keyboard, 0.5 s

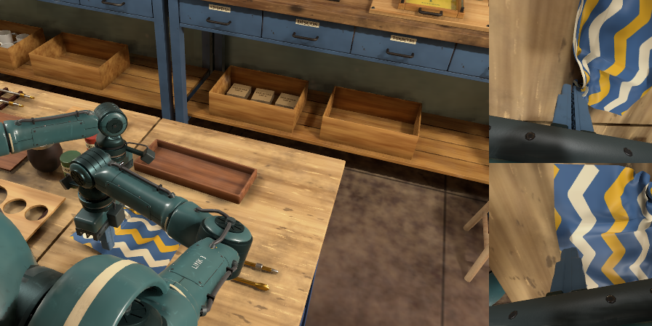R -261 788 682, 0 100 0, 32 0 95, 0. L -279 794 816, -6 98 -19, -31 -20 -93, 2. Base. Camera 816, 2 63 77, 100 -4 0

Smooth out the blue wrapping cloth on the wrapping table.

R> f8 w1 L> x2
